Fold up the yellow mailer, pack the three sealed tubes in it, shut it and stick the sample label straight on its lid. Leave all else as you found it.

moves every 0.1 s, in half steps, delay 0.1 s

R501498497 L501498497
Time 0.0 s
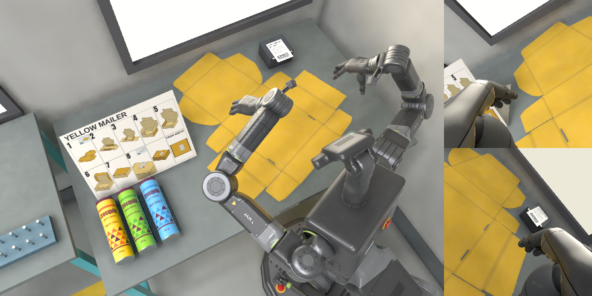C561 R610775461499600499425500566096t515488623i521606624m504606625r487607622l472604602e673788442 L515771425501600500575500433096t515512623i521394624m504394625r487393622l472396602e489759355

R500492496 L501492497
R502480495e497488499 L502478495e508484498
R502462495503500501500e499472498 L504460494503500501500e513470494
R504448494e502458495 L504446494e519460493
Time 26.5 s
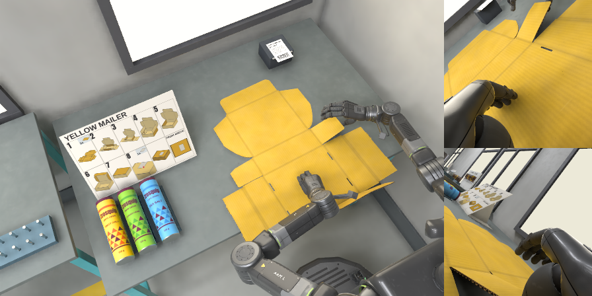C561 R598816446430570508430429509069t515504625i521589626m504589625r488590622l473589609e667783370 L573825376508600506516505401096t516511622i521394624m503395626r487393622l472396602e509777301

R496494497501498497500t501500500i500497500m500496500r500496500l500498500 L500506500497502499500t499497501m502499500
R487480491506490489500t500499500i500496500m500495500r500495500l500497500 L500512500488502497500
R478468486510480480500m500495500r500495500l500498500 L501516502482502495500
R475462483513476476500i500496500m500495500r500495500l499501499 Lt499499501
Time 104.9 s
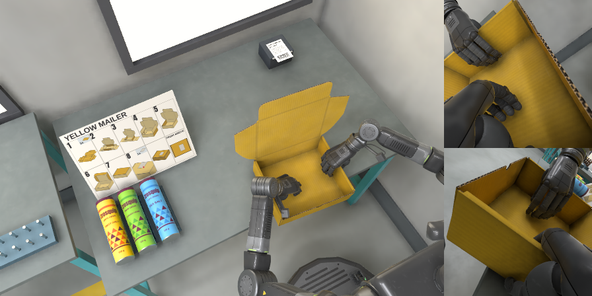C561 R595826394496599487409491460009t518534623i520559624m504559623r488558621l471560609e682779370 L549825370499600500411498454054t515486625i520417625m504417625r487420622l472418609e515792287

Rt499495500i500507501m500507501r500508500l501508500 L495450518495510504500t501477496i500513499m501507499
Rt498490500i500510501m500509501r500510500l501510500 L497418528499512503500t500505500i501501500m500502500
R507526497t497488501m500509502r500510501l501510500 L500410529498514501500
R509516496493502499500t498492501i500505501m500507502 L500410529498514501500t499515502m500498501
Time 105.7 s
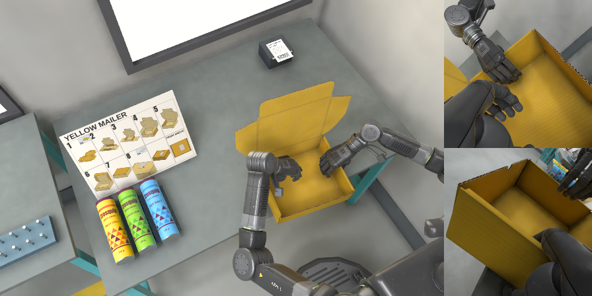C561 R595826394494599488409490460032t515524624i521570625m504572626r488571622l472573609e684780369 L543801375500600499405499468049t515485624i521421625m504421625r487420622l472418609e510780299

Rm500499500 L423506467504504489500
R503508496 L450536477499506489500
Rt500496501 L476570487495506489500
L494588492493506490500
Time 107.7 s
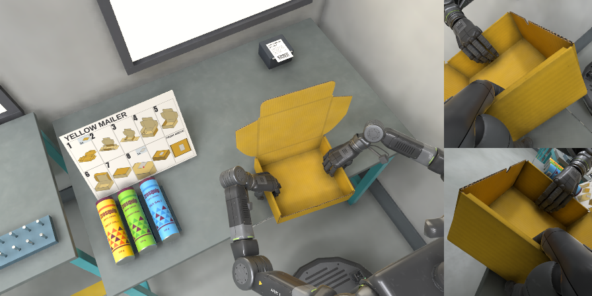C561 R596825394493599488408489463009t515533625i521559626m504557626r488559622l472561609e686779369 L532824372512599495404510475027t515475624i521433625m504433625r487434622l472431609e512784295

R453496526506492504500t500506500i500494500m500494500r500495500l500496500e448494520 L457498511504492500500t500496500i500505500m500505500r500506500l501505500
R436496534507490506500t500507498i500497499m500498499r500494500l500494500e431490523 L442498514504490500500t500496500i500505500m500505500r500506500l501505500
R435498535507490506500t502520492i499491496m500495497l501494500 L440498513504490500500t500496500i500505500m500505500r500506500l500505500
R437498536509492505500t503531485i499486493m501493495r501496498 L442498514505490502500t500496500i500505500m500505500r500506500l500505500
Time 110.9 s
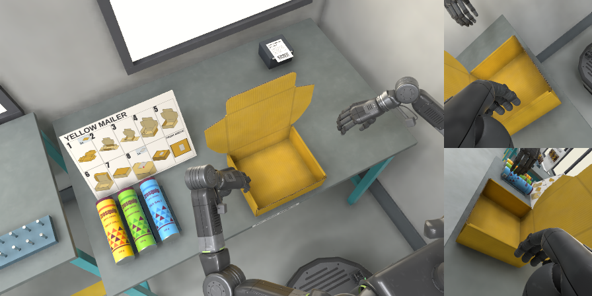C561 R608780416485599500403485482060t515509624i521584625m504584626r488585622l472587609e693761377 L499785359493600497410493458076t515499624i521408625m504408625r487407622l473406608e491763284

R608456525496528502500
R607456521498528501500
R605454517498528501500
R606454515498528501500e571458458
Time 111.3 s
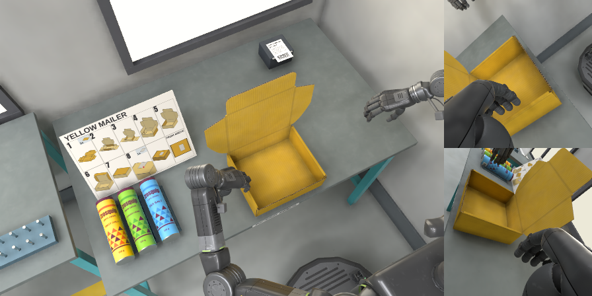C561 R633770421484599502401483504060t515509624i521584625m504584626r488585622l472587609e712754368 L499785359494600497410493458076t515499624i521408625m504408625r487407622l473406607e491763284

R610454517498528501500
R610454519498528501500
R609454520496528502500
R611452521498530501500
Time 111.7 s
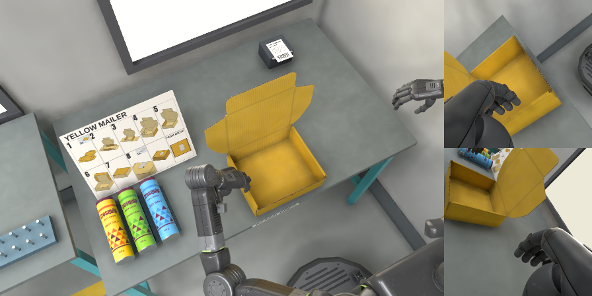C561 R652763425483598504404483521060t515509624i521584625m504584626r488585622l472587609e722747361 L499785359494600497410493458076t515499624i521408625m504408625r487407622l473406607e491763284

R589460516498524501500
R547476507 L499498498
hold
hold
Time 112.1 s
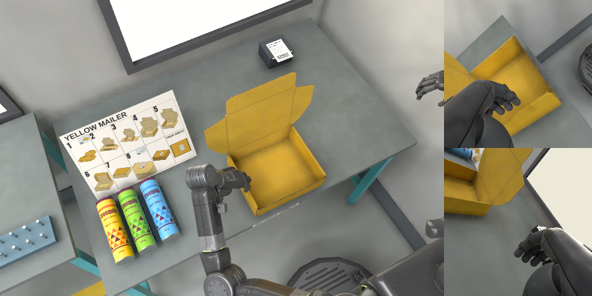C561 R667757428483598505408482534060t515509624i521584625m504584626r488585622l472587609e729741355 L499785359494600497410493458076t515499624i521408625m504408625r487407622l473406607e491763284

hold
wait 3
R500496496 L498498496
hold
L498498496
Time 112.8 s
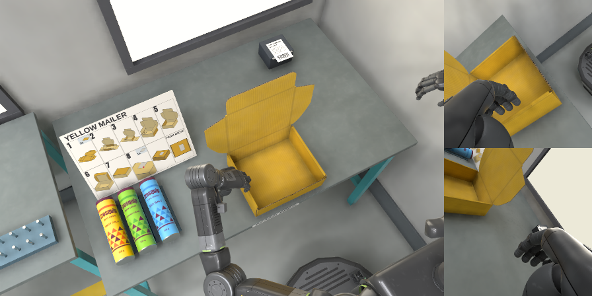C561 R666757428483598504407482534060t515509624i521584625m504584626r488585622l472587609e729741355 L499785359494600496410493458076t515499624i521408625m504408625r487407622l473406607e491763284

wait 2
B501503500
B505510500
B511522501
B517534501
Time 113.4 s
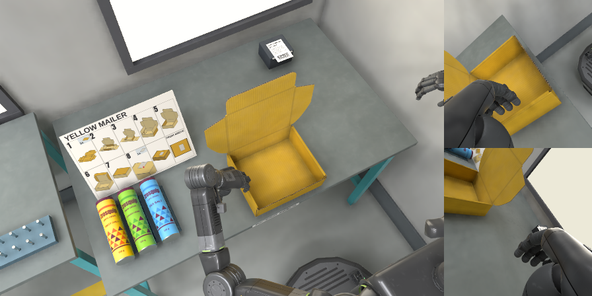C561 R666757427483598504408482534060t515509624i521584625m504584626r488585622l472587609e727741355 L498784359493600497410492458076t515499624i521408625m504408625r487407622l473406607e490763284

B522544501
B526552501
B528557502
B529559502
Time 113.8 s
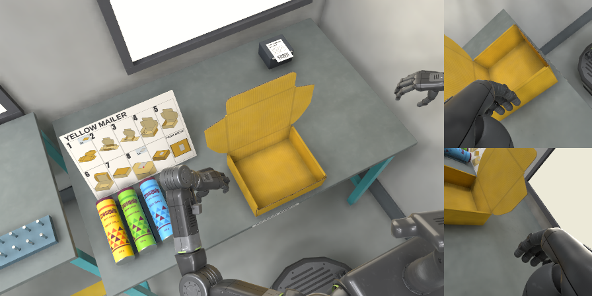C561 R645756428483598505407482533060t515509624i521584625m504584626r488585622l472587609e708741356 L478785359494600497410493458076t515499624i521408625m504408625r487407622l473406607e471763284

B530560502
B528558501
B526553501
B522545501
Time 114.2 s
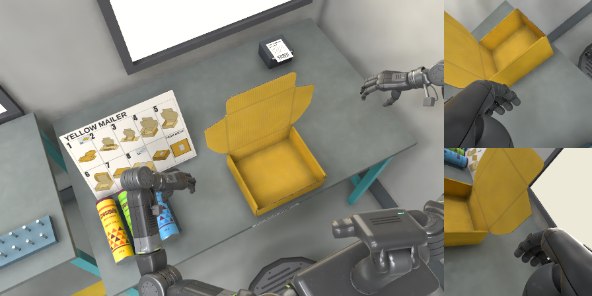C561 R617757429483598504407482533060t515509624i521584625m504584626r488585622l472587609e680741357 L451785359494600496410493457076t515499624i521408625m504408625r487407622l473406607e444763284

B518536501
B513526501
L508494498 B507514500
hold
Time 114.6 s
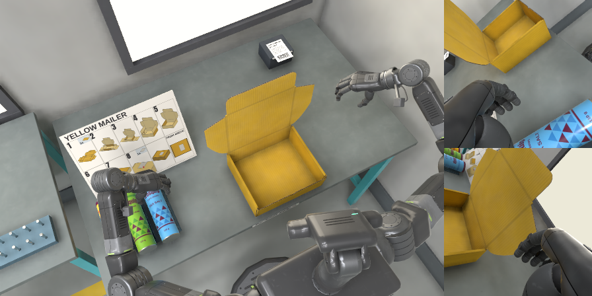C561 R598756429483599504407483533060t515509624i521584625m504584626r488585622l472587609e663741357 L432785359494600496410493457076t515499624i521408625m504408625r487407622l473406607e426763284

hold
hold
hold
hold
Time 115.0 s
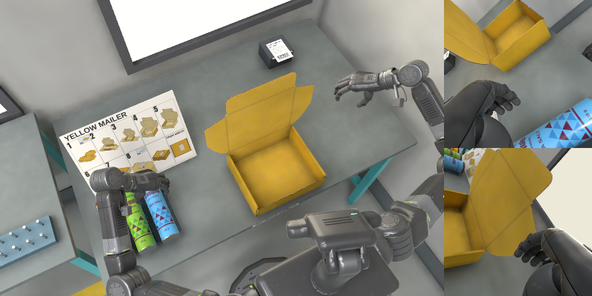C561 R599757429483598504407482533060t515509624i521584625m504584626r488585622l472587609e662741357 L432784359494600497410493457076t515499624i521408625m504408625r487407622l473406607e425763284

hold
hold
hold
L501504497
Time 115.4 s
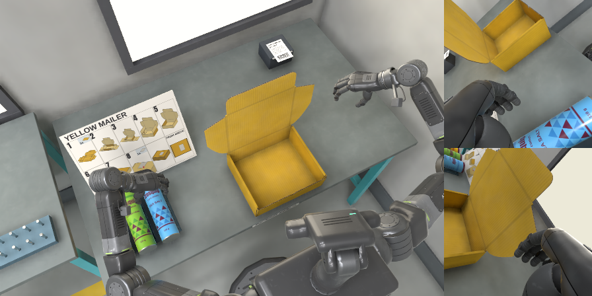C561 R598757429483598504407483533060t515509624i521584625m504584626r488585622l472587609e662741357 L432785359494600496410493457076t515499624i521408625m504408625r487407622l473406607e425763284

L499538498
L497578499
L497600499
L497598499
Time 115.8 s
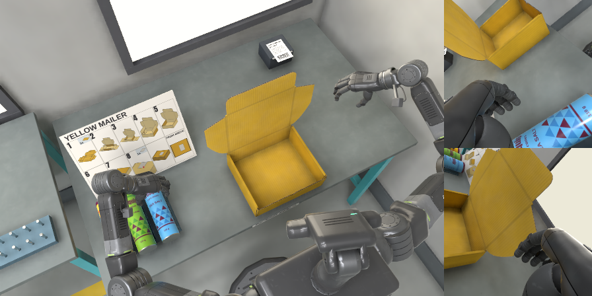C561 R598757429483598504407482533060t515509624i521584625m504584626r488585622l472587609e662741357 L432792359494600496410493457076t515499624i521408625m504408625r487407622l473406607e426766282

L496586497
L496574497
L499566498
L501562497
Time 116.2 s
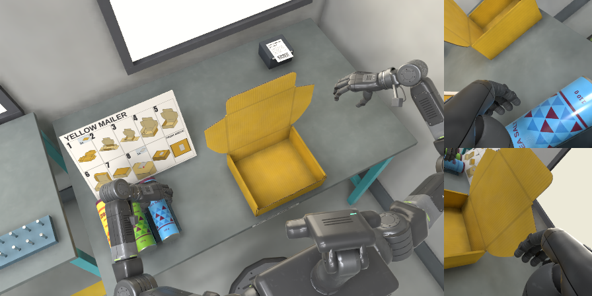C561 R598757429483598504407482533060t515509624i521584625m504584626r488585622l472587609e662741357 L431810359494600496410493457076t515499624i521408625m504408625r487407622l473406607e428772280

L501540497
hold
hold
hold
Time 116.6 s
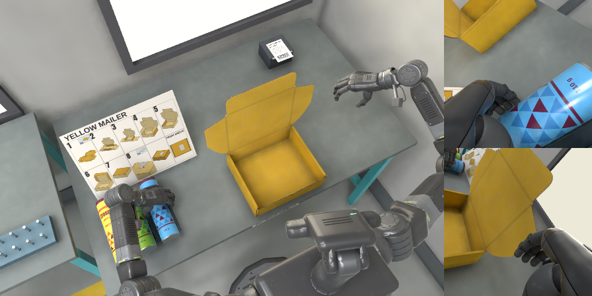C561 R598757429483598504407482533060t515509624i521584625m504584626r488585622l472587609e662741357 L431819359494600496410493457076t515499624i521408625m504408625r487407622l473406607e430775280

L499498498
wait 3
Lt500493500i500506500m500506500r500505500l500505502
L497498499t500488500i500512500m500511500r500510500l500511502
Lt500487500i500513500m500512500r500511500l500512501
Lt500499500i499500500m500499500r500506500l500505500
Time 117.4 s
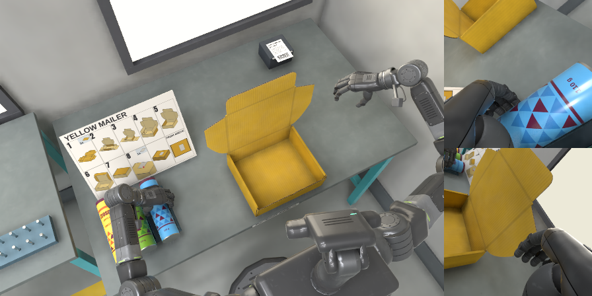C561 R598757429483598504407482533060t515509624i521584625m504584626r488585622l472587609e662741357 L431819359494600496410493457065t515494624i521414625m504413625r487412622l473411609e430775280

Lt500489500i499503500m500499500r500501500
L499498498t501477498i499509500m501502499r500502499
Lt501469496i500514499m501507499r500503499
Lt501472496i500515499
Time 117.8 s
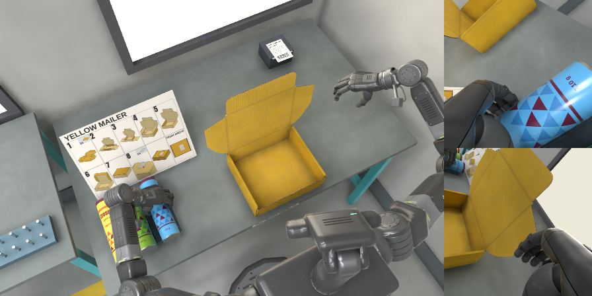C561 R598757429483598504407482533060t515509624i521584625m504584626r488585622l472587609e662741357 L431819360494600496410493457061t516491624i521415625m504414625r487415622l473416609e430775280

Lt501470495i500519498m500510499l500503500
hold
L501474497r501505500
L498428496i500518498
L504390498501498502500
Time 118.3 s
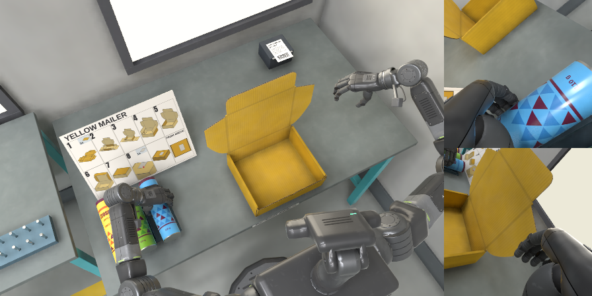C561 R598757429483598504407483533060t515509624i521584625m504584626r488585622l472587609e662741357 L431816360494600496410493457060t516491625i521415625m504415625r487415621l473418609e430775280

L513378499500494500500
L536396501500484500500
L557424504500472500500
L578454506502462499500
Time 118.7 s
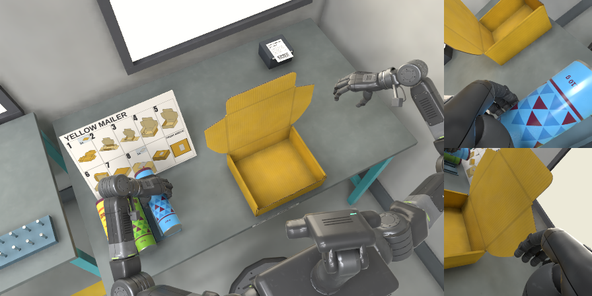C561 R598757429483598504407483533060t515509624i521584625m504584626r488585622l472587609e662741357 L435794360493600496413492451060t516491625i521416625m504415625r488415622l473418609e427769281

L584478505501458497500t499469495m500508499
L587488506501458497500
L582492506501458497500
L579494508501458497500
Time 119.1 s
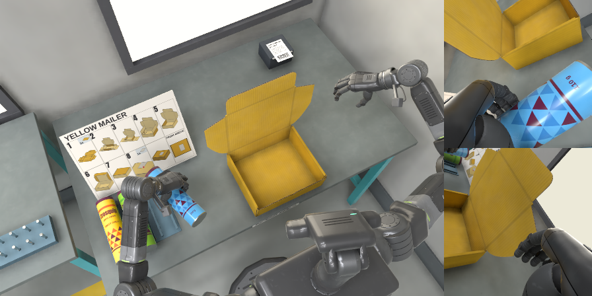C561 R598757429483598504407483533060t515509624i521584625m504584626r488585622l472587609e662741357 L452790362495600495430493429060t516491625i521416625m504415625r488415622l473418609e428772279

L579496508502456499500
L583498508502458499500
L585496507502458499500
L584496514504458498500
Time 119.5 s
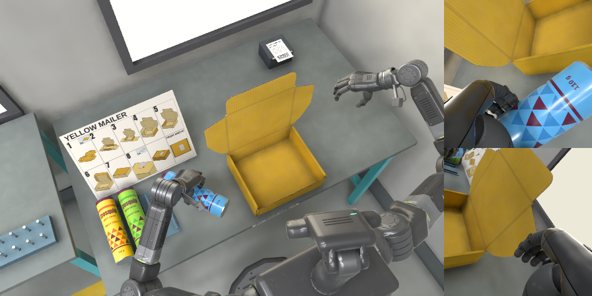C561 R598757429483598504407482533060t515509624i521584625m504584626r488585622l472587609e662741357 L470790364497600495457494410060t516491625i521416625m504415625r488415622l473418609e432777282

L582496524505458497500
L583498536511460499500
L585496549515462500500
L585496555520462500500
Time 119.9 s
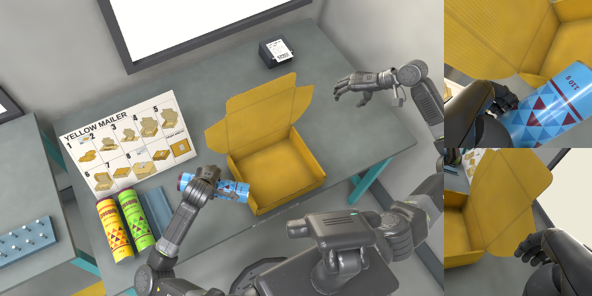C561 R598757429483598504407482533060t515509624i521584625m504584626r488585622l472587609e662741357 L484790370498600499481499402060t516491625i521416625m504415625r488415622l473418609e438781290

L584496558521462501500
L582498557521462501500
L581498560521464501500e570496571
L579500560521464501500e566484571
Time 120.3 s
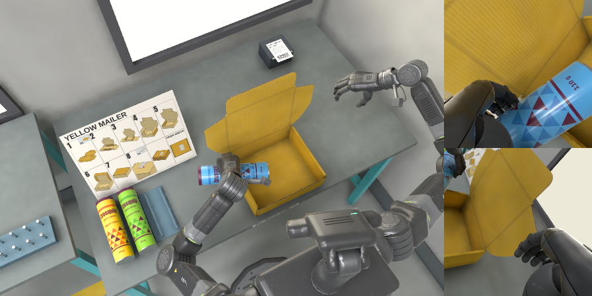C561 R598757429483598504407483533060t515509624i521584625m504584626r488585622l472587609e662741357 L501789382497599512507512401060t516491625i521416625m504415625r488415622l473418609e453785304

L579500560521462501500e578484568
L581502561521462501500e595492562
L584500562521464501500e595480562
L585508564520474504500e581458564
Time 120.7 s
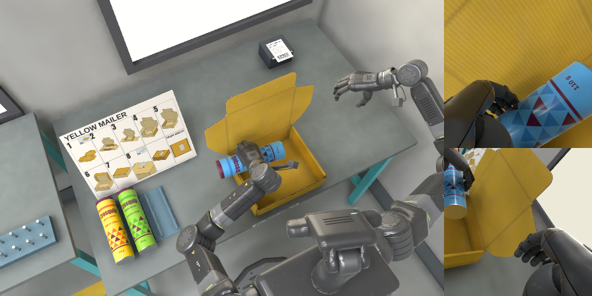C561 R598757429483598504407483533060t515509624i521584625m504584626r488585622l472587609e662741357 L519790397490596525534527410060t516491625i521416625m504415625r488415622l473418609e473782320

L587518568520486506500e564438563
L567522555516496506500e546446547
L535512528e527468525
L507502506
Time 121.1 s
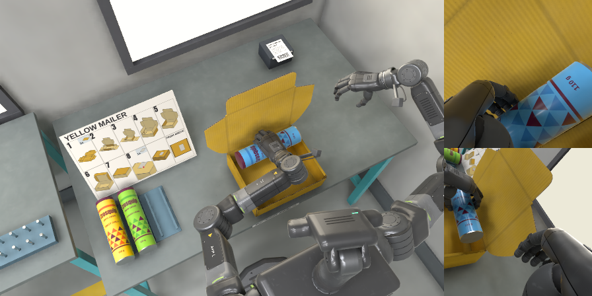C561 R599757429483598504407482533060t515509624i521584625m504584626r488585622l472587609e662741357 L532793408484593534539537416060t516491625i521416625m504415625r488415622l473418609e483773329

hold
hold
hold
hold
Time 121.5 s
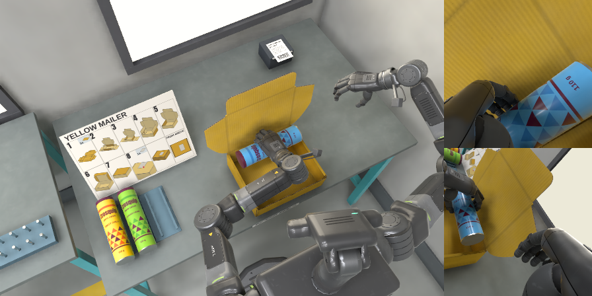C561 R598757429483598504407482533060t515509624i521584625m504584626r488585622l472587609e662741357 L532793408485593534538537415060t516491625i521416625m504415625r488415622l473418609e482772329

L499538503e495492504
L498578505e492488506
L495602504e497502499
L498594501e511522490
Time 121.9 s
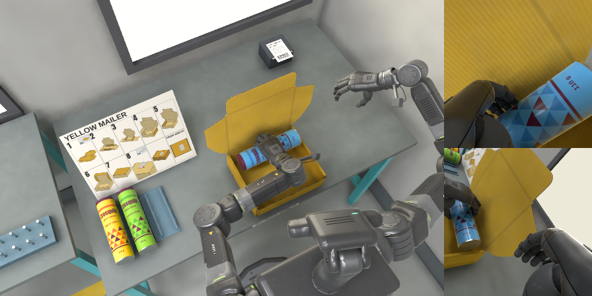C561 R598757429483598504407482533060t515509624i521584625m504584626r488585622l472587609e662741357 L532803409485593534538537415060t516491625i521416625m504415625r488415622l473418609e481771329

L500580500
L500558500
L499530498e513522490
hold
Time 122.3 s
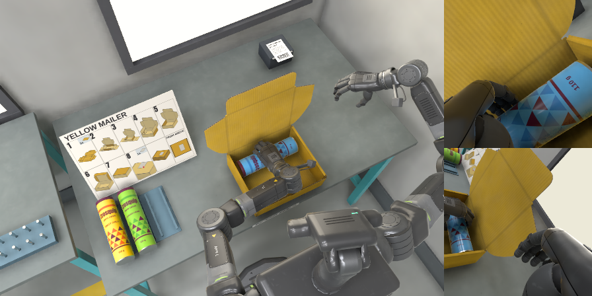C561 R598757429483598504407482533060t515509624i521584625m504584626r488585622l472587609e662741357 L532819410485593534538537415060t516491625i521416625m504415625r488415622l473418609e483776327

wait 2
L499500498t499484499i500509500m500504500r500502500
Lt500500501i500501500m500501500r500501500l500501500
Lt500501500i500499500m500499500r500499500l500499500
Lt500501500i500498500m500498500r500498500l500498500
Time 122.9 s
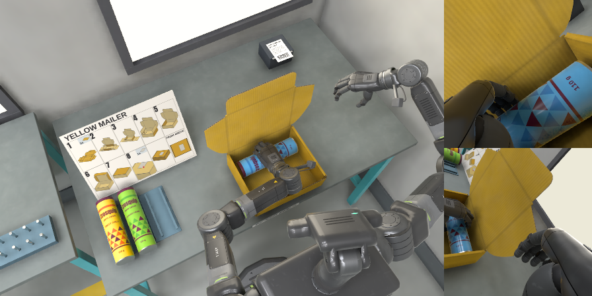C561 R598757429483598504407482533060t515509624i521584625m504584626r488585622l472587609e662741357 L532819410485593534538537416064t516493625i521415625m504415625r488415622l473418609e484778326

Lt500501500i500498500m500497500r500497500l500497500
Lt500502500i500497500m500497500r500497500l500497500
Lt500506500i500494500m500495500r500495500l500491499
Lt500504500i500496500m500497500
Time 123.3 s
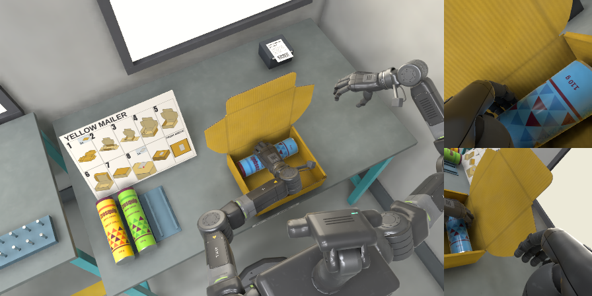C561 R598757429483598504407482533060t515509624i521584625m504584626r488585622l472587609e662741357 L532819409485593534538537415070t515496625i521411625m504411625r488411622l473412609e484778326

hold
hold
hold
hold
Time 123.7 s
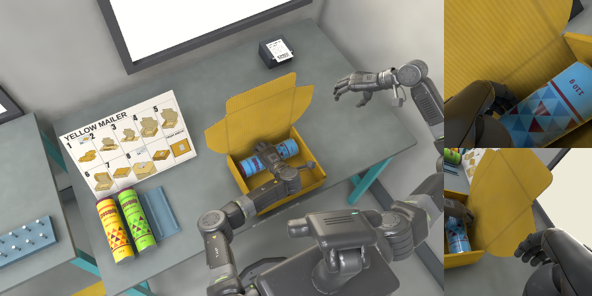C561 R598757429483598504407482533060t515509624i521584625m504584626r488585622l472587609e662741357 L532819409485593534538537415074t515498625i521409625m504409625r487408622l473407608e484778326

L498490496506500504500
L498474496518500509500
L498464496526500512500
L497462499527500512500
L497464504522500510500
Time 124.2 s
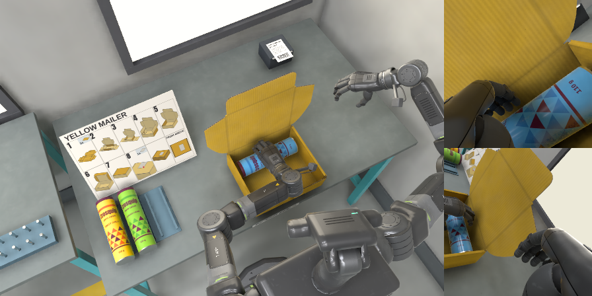C561 R598757429483598504407482533060t515509624i521584625m504584626r488585622l472587609e661741357 L532815410480588543536547419075t515498625i521409625m504409625r487408622l473407608e483778326

L495468509517500508500
L491460500503500501500
L485444476482500491500e471474509
L478430457469502486500e453466509
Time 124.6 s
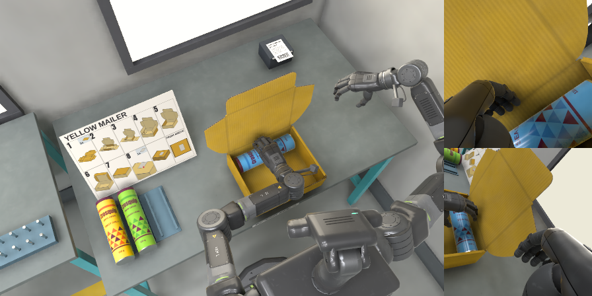C561 R598757429483598504407482533060t515509624i521584625m504584626r488585622l472587609e662741357 L530807410477583551534556424075t515498625i521409625m504409625r487408622l473407608e480775327

L468430446465506486500e443458506
L451444441466516489500e423466492
L428460436471526494500e395472469
L411476431475534498500e379478448
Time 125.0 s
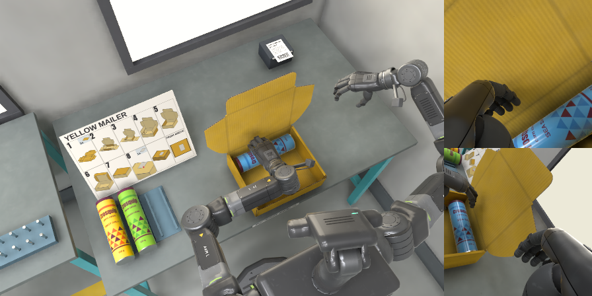C561 R598756429483598504407482533060t515509624i521584625m504584626r488585622l472587609e662741357 L525796401486593534534537413074t515498625i521408625m504409625r487408622l473407608e470769327

L404480430475536498500e377474434
L404480430475536498500e384470426
L406480431475536498500e394466419
L411480431477536498500e403462415
